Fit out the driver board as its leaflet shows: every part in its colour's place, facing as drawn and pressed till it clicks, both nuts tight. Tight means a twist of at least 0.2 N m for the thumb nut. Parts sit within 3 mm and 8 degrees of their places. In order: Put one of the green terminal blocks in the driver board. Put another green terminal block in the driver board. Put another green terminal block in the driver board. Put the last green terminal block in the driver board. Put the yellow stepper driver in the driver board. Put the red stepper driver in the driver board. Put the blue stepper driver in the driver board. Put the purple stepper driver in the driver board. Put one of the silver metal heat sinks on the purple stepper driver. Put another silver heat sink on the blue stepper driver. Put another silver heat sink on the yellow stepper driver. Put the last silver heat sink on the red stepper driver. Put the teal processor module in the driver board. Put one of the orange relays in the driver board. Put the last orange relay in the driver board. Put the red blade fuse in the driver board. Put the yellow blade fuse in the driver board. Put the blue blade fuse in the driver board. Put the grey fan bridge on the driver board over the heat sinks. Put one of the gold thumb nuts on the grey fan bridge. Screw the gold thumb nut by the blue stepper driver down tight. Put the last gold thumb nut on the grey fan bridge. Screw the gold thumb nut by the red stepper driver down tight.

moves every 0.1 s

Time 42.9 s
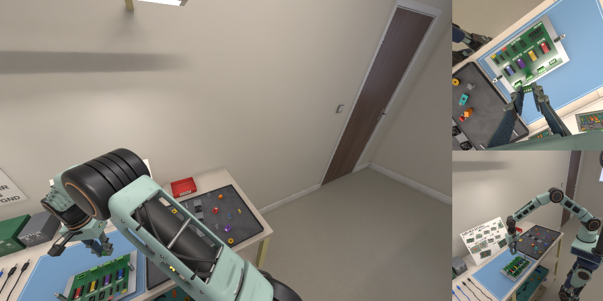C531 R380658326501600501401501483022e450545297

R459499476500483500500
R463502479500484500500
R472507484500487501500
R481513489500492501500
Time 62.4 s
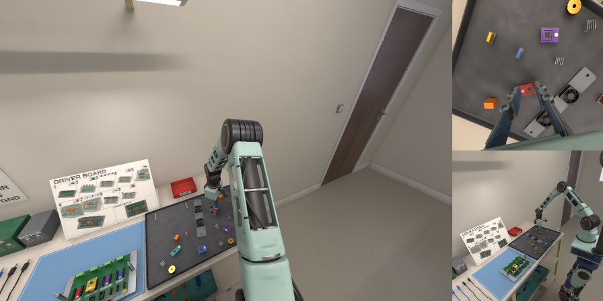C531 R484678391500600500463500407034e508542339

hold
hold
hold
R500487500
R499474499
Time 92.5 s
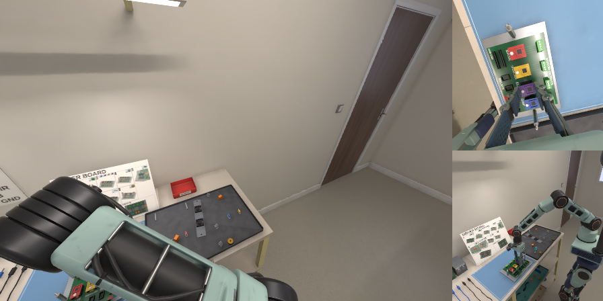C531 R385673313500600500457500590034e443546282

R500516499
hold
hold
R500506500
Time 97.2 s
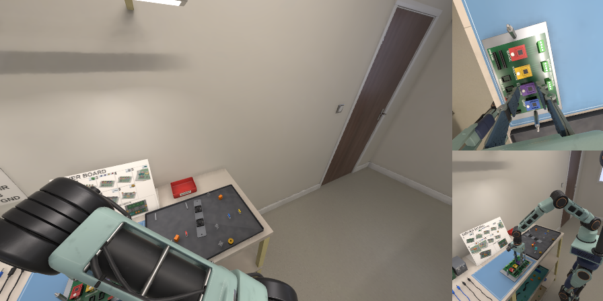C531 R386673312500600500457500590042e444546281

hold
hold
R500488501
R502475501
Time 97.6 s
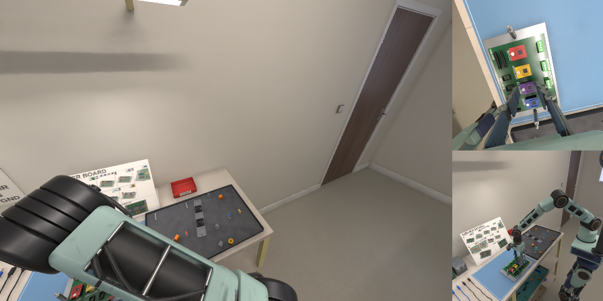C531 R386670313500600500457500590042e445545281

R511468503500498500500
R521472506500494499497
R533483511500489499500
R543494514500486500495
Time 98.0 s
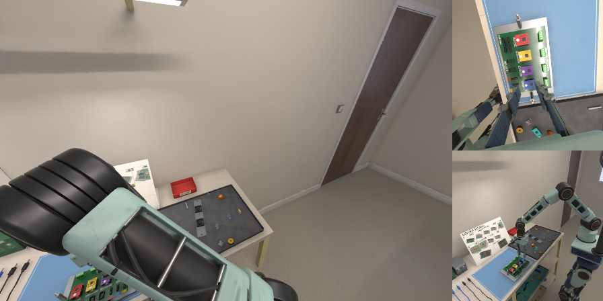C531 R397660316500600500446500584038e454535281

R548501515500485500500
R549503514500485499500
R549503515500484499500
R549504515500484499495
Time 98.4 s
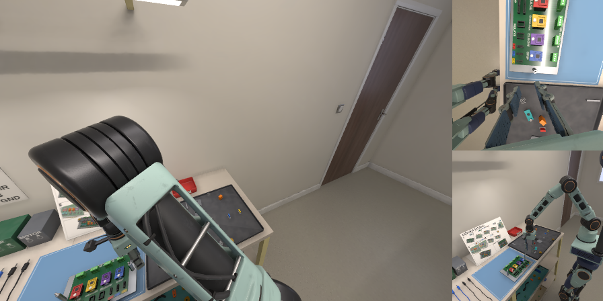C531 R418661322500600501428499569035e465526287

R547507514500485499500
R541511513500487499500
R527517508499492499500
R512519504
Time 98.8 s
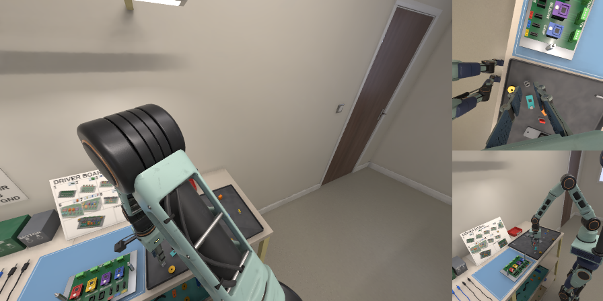C531 R433667327500600500418500557032e470524293

R503514501
R500506500
hold
hold
hold
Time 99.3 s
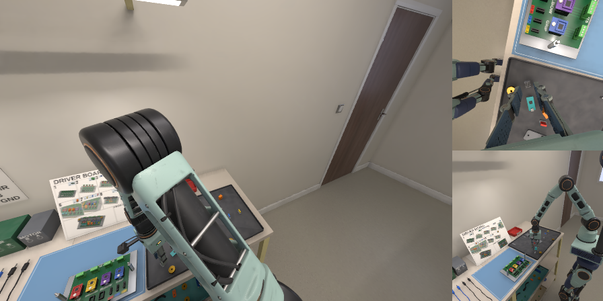C531 R434670327501600500418501557032e469526295

R499509500
R499518500
R499520500
R500516500
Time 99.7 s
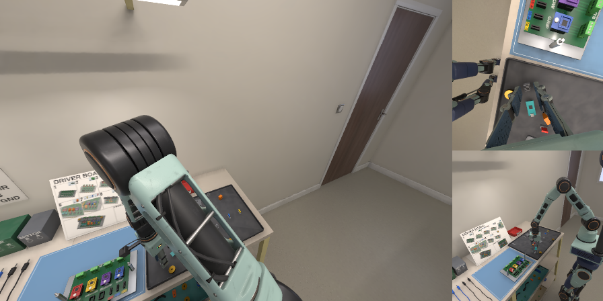C531 R433676327501600500418501557032e465529297

R500509500
R501504500
hold
R500500499
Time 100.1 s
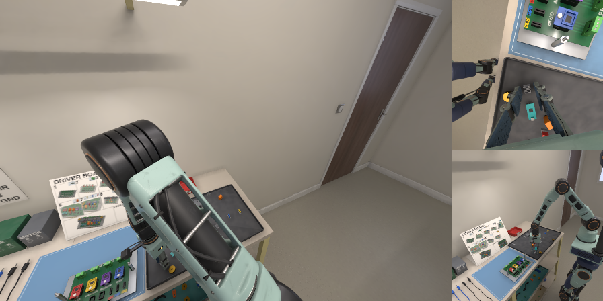C531 R433678327501600500418501557032e464531298

hold
R500500500500500500468
hold
hold
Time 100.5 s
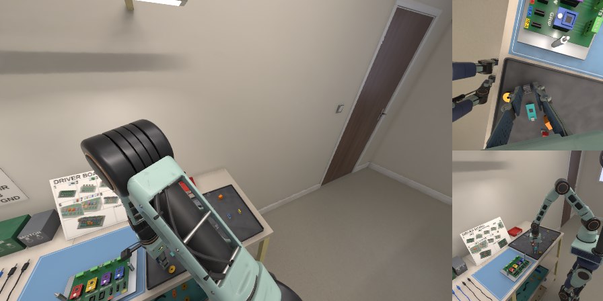C531 R433678327501600500418501557024e464531298

hold
hold
hold
hold
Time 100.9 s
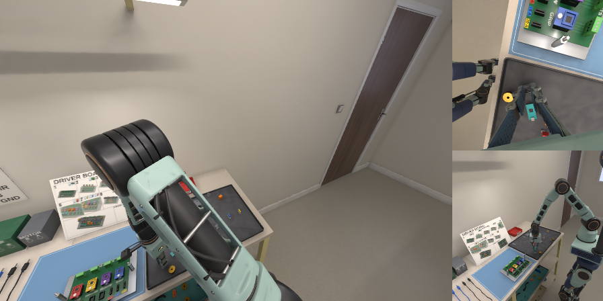C531 R433678327501600500418501557015e464531298

hold
R500487500
R499474500
R494466498e517482487
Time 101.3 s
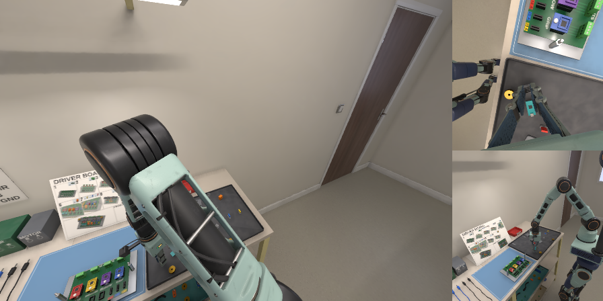C531 R433672327500600500418500557015e467528296

R486466496500502500500e514485485
R472473492500508500500e501494483
R461483489500514499500e488503484
R452490487500516499500
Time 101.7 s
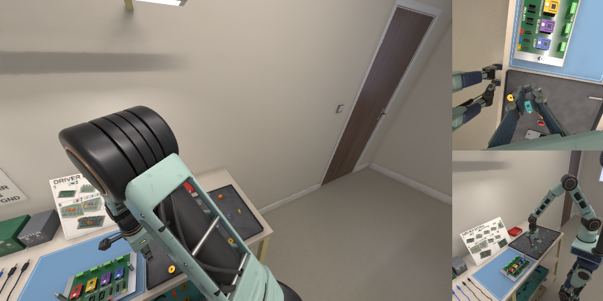C531 R422660324501600500425500566015e468524289

R450495486500516500500
R449496485500516501500
R450497486501515501500
R452499487500515501500
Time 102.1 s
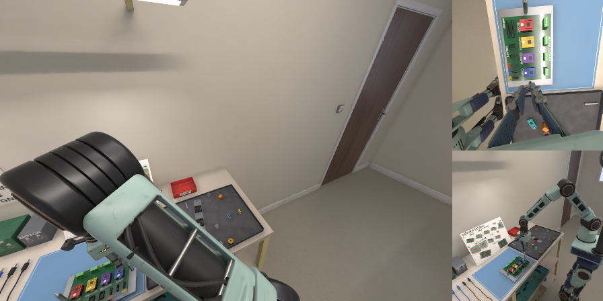C531 R400658318501600500443500582015e457532283

R457503488500515501500
R468509491500511501500
R481515495500505501500
R491516499
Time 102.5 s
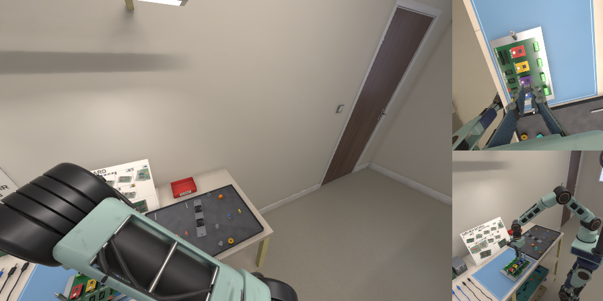C531 R386662314501600500457500590015e448540281

R497513500
R499509500
R500506499
R500504500
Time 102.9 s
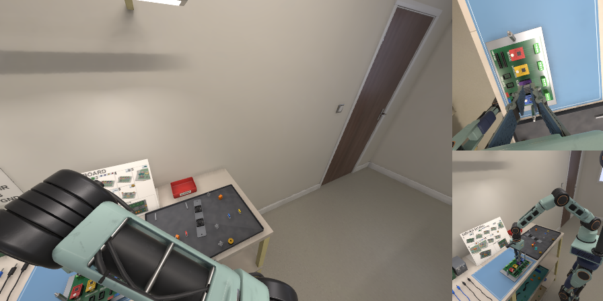C531 R385666314500600500457500590015e446543281

R500502500
R500501500
hold
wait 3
R501502500501500500500
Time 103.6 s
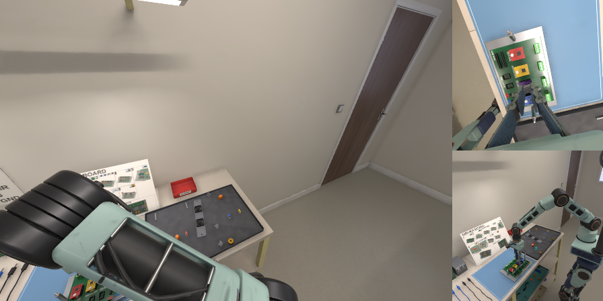C531 R385667314500600500457500590015e446543281

R501504501
R501506500
R500507500
R501506501
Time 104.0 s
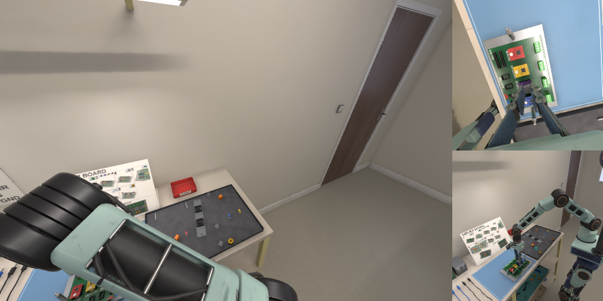C531 R385669314501600501457499590015e445544281

R501503501
R500502500
R498503499
R499504499
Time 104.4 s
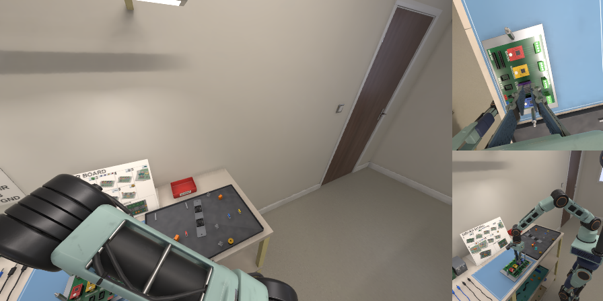C531 R385670314501600501457499590015e445545281

R500505500500500501500
R501508500
R501511500
R500511500
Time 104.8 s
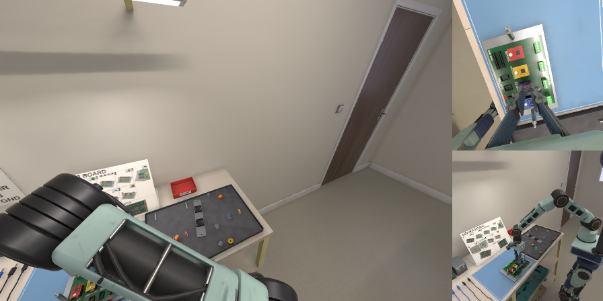C531 R384671314499600501457499590015e445545282

hold
hold
R500505500
R500499500
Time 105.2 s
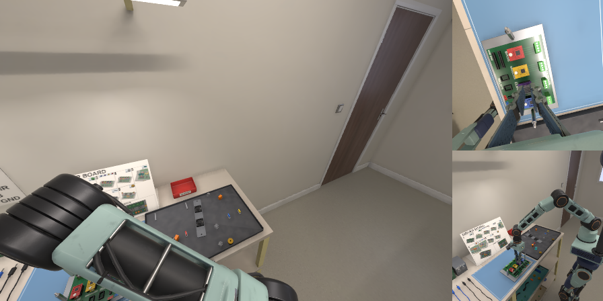C531 R385671314499600501457499590015e445545282

R500498500
hold
hold
R500498500501500500510
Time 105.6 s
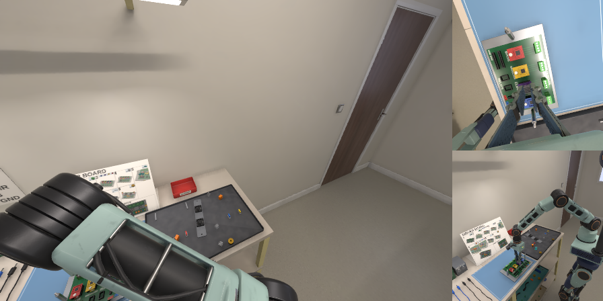C531 R385671314500600501457499590015e446544281

R500498500501500500508
hold
hold
hold
hold
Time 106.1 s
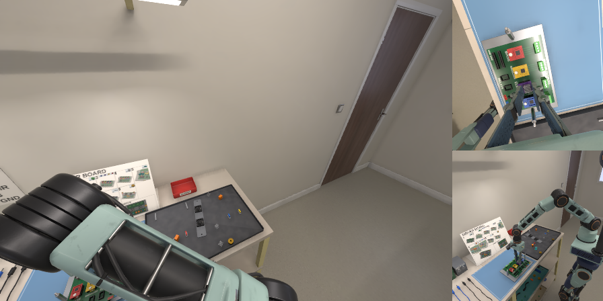C531 R385670314500600502457498590023e445544281

R502488501
R506476503
R519473510500499500500
R532480517499497499500
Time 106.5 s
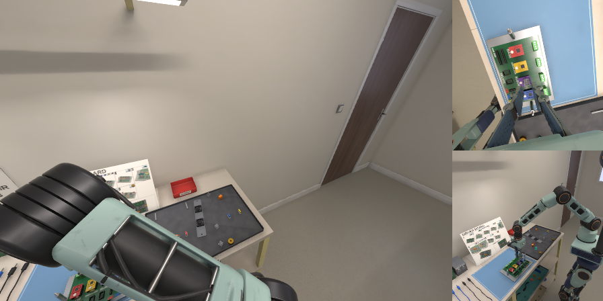C531 R389662316499600502456498590023e450538281

R540489522499495499500
R544498524500495500503
R547502525500495500500
R547502525500495499500
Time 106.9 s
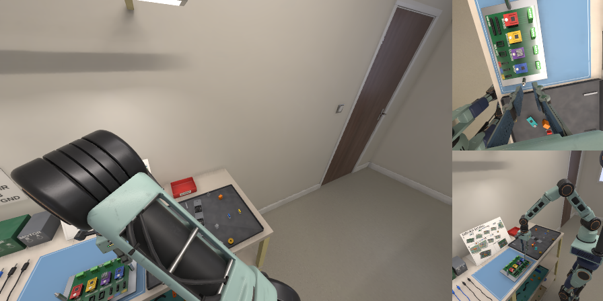C531 R408660326499600501450499587026e460530287

R547502525500495499500
R546502524500495499500
R546502524500495499500
R546502524500495499500
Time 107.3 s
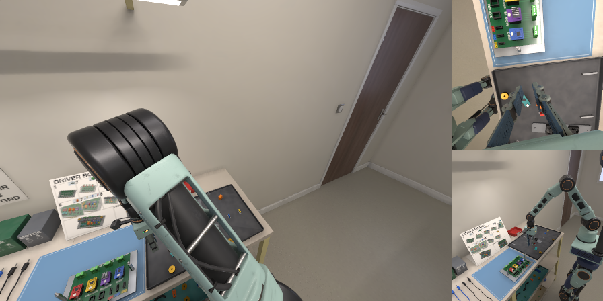C531 R428661337500600501443499582026e469525293

R546502525500495499503
R548503525500495499500
R547502525500495500500
R547502525500495500500
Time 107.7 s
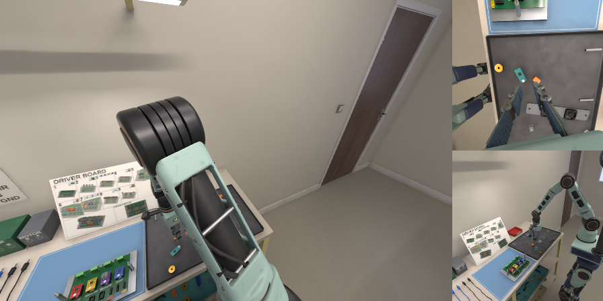C531 R449662347499600500437499578029e478523301

R547502525500495499500
R546502524500495499500
R546502525500495499500
R547503525500496499503
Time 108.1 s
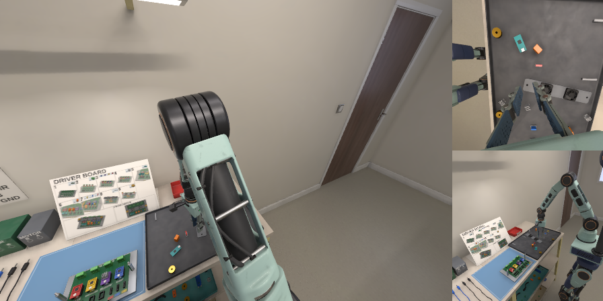C531 R467662357500600500432500573029e488522308

R545504525500495499500
R542507523500495500500
R529513516
R515518508
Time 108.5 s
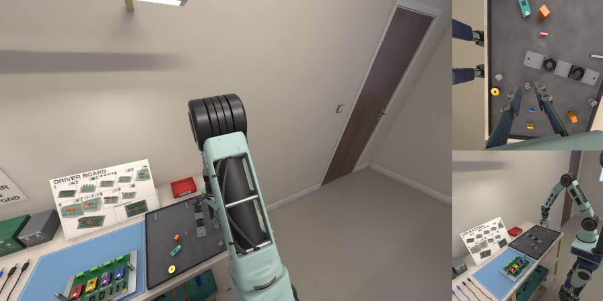C531 R486666367499600499427500568032e495525316

R504513502
R501506500
hold
hold
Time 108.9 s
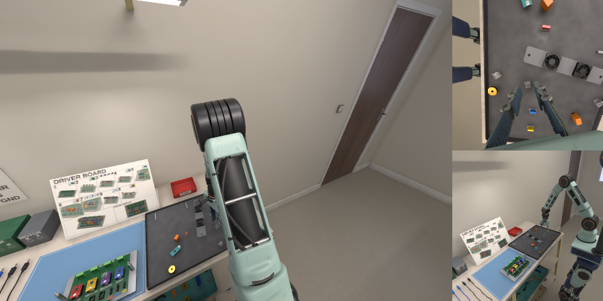C531 R488670368500600500427500568032e495527319

R499500500
hold
hold
hold
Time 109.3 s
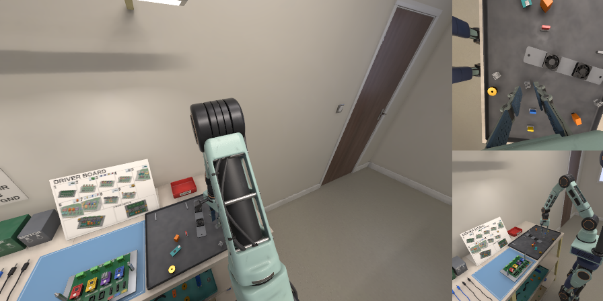C531 R488670368500600500427500568032e495527319

R500509500
R500517500
R500519501
R500515500
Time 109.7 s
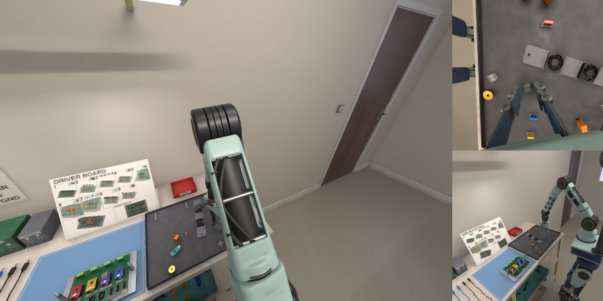C531 R488676368500600499427500568032e494530323

R500509500
hold
hold
R500500500500499500468
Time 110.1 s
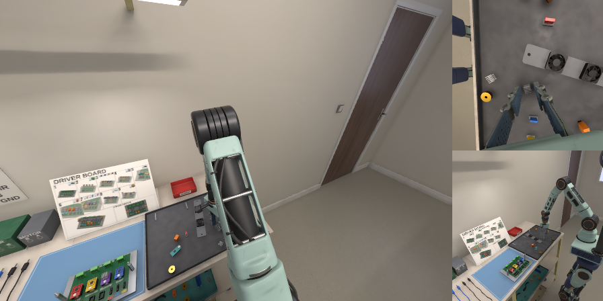C531 R488678368500600500427500568032e493531325

hold
hold
hold
hold
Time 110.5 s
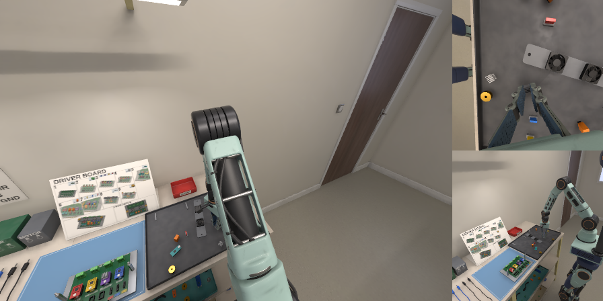C531 R488678368500600500426500568015e493531325

hold
hold
hold
R500487500
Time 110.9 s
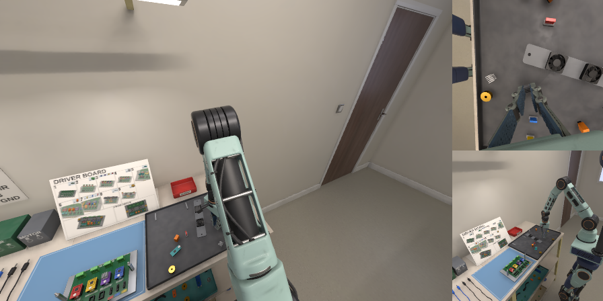C531 R488677368500600500427500568015e493531324

R498473499
R491465494500501500500
R482466489500502499500
R468475482500504499500
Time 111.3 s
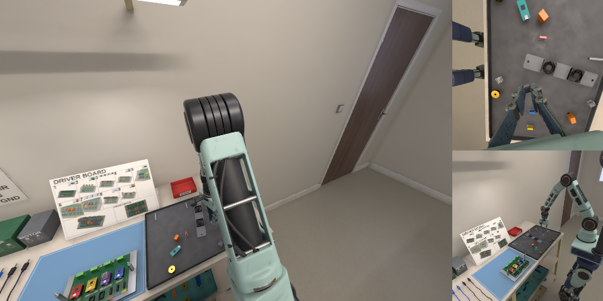C531 R482663365500600501428500569015e493524314

R457487477499505500500
R451495475499506500500
R452497475500506500500e482499484
R452497474500506500500
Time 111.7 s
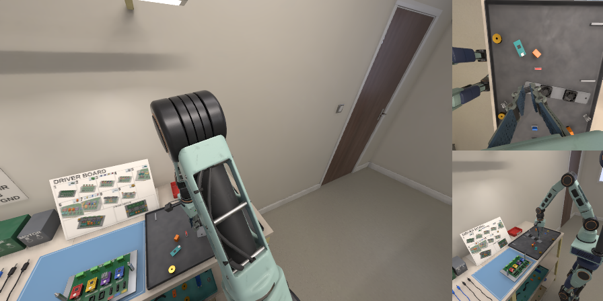C531 R461660354501600500435500576015e485521305

R452498474500506501500
R451498474500505501500
R452498474500505501500
R453498474500506500500
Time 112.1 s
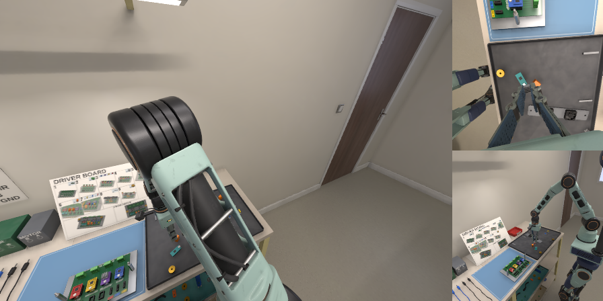C531 R440659342501600501441500581015e476522297

R452498474499506500500
R452498474499505501500
R452497474500505501500
R453497474500506501500
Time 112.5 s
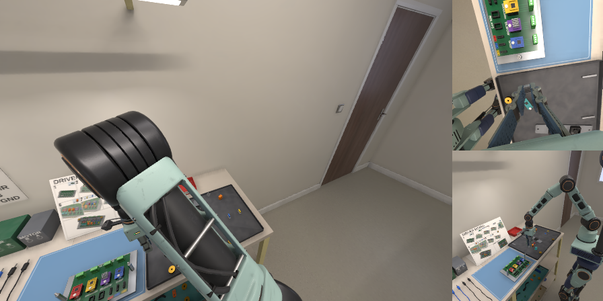C531 R419658331501600500449500586015e467526290

R452498474500506501500
R453500475500505501500
R457502477500505500500
R468509483500504500500
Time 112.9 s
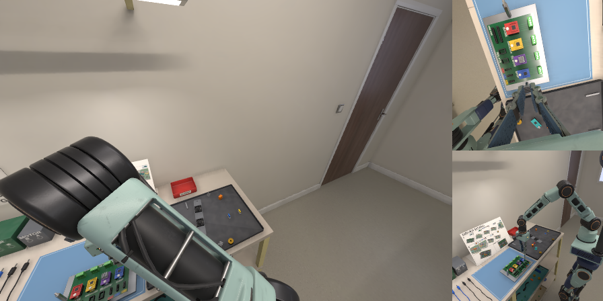C531 R399659320501600500456500590015e457532284

R479516489500503501500
R489517495
R496514498
R499510499
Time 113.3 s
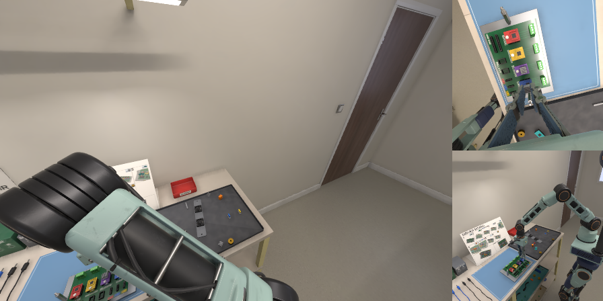C531 R395665318501600500458500591015e451537283

R500506500
R500504500
hold
R500501500
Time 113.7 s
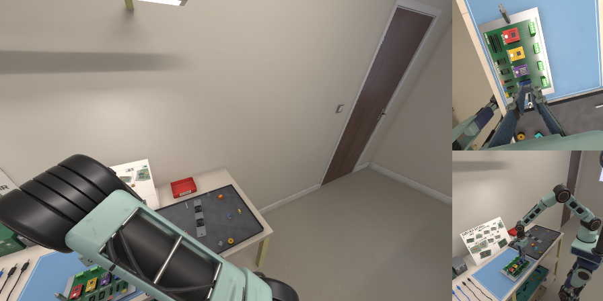C531 R395667318500600500457500591015e451538283

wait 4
R500502500
R501504501
R501506501
R500507500
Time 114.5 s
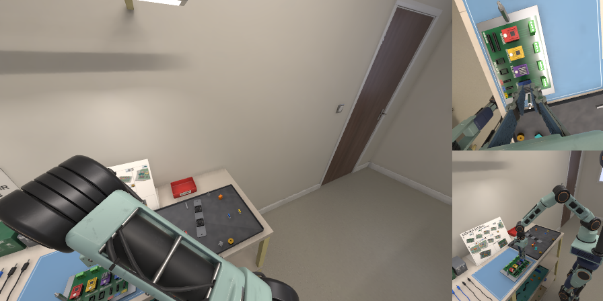C531 R395669319500600500457500591015e450539284

R501506500501500501500
R501504501
R500502500
R498503499
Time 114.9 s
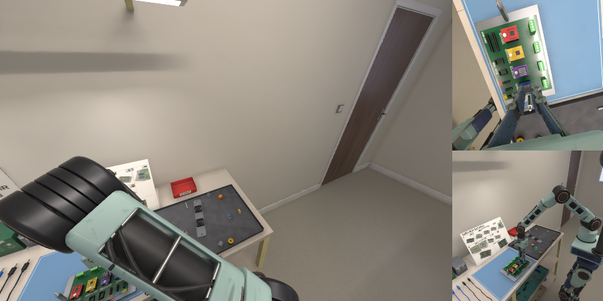C531 R395670319499600501458499591015e450539284

R499504499
R500505500
R501508500
R500511500
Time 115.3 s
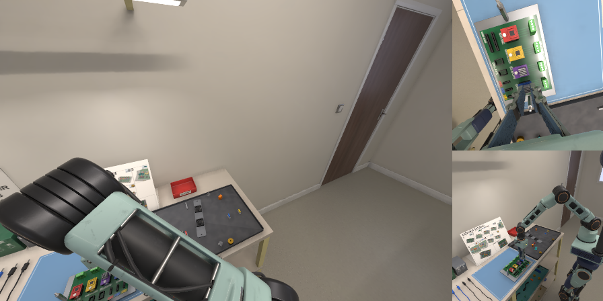C531 R395670319499600501458498591015e449540284

R500511500
R500511500
hold
hold
R500504500
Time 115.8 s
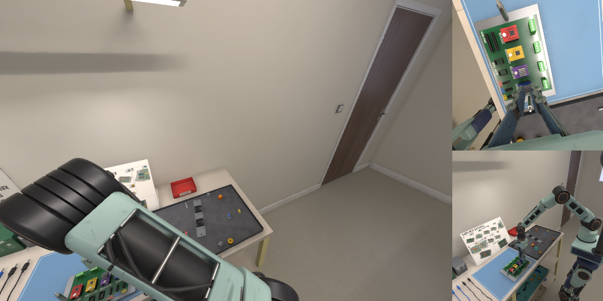C531 R394671319499600501457498590015e449540284

R500499500
R500498500
hold
hold
R500498500500500499510
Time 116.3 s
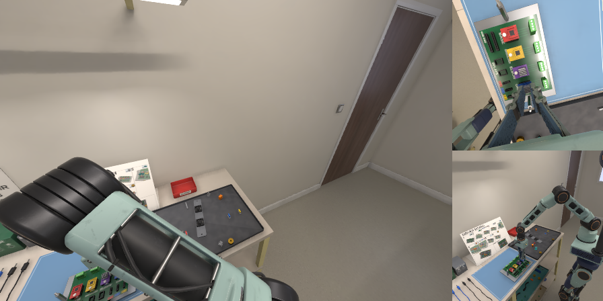C531 R395670318500600501457499590015e450540284

R500498500500500499508
R500499500500500500500
hold
R501500500
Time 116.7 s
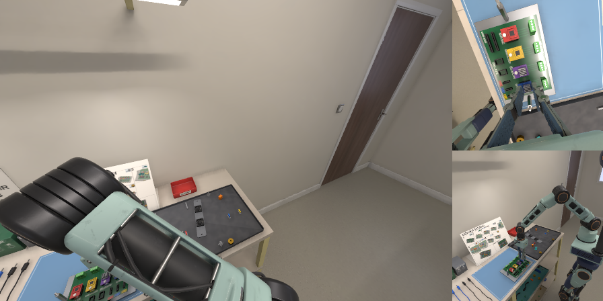C531 R395670319500600501457499590023e450540284

hold
hold
hold
R501488500
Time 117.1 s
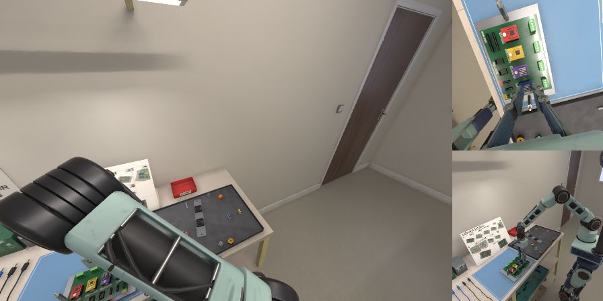C531 R395669318500600501457499590023e450539284

R505476501500499500500
R518472505500497500500
R532477510500494500500
R542487514500492500500
